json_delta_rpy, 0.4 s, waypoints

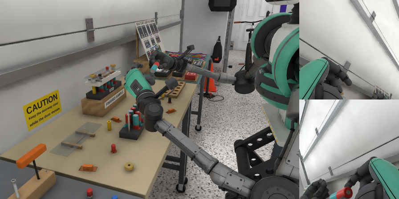R 488 -102 1079, -2 99 -14, 81 10 58, 7, tips 15 31 124, 16 60 125, 7 45 63, -10 43 56, -22 42 51. L 489 41 1090, 0 -100 0, -82 0 -58, 20, tips 15 -23 124, 16 -72 125, 6 -43 74, -10 -40 66, -21 -39 60. Base. Camera 278 766 1298, 24 -89 -38, -96 -27 0

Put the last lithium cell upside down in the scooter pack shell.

{"right": {"position": {"x": 1.5, "y": 42.4, "z": 10.3}, "rotation": {"roll": 7.9, "pitch": 0.9, "yaw": -0.9}, "grip": 0.00, "thumb": {"thumb_x": 3.1, "thumb_y": 27.0, "thumb_z": -10.8}, "index": {"index_x": 4.5, "index_y": -26.4, "index_z": -12.1}, "middle": {"middle_x": 0.0, "middle_y": 0.0, "middle_z": -0.1}, "ring": {"ring_x": -0.1, "ring_y": 0.2, "ring_z": -0.2}, "little": {"little_x": 0.6, "little_y": -0.4, "little_z": 0.4}}, "left": {"position": {"x": -0.1, "y": 0.2, "z": 0.1}, "grip": 0.20, "thumb": {"thumb_x": 0.1, "thumb_y": 0.1, "thumb_z": 0.0}, "index": {"index_x": -0.1, "index_y": -0.1, "index_z": 0.0}, "middle": {"middle_x": 0.3, "middle_y": 0.0, "middle_z": -0.8}, "ring": {"ring_x": 0.0, "ring_y": 0.2, "ring_z": 0.3}, "little": {"little_x": 0.3, "little_y": 0.0, "little_z": 0.0}}}
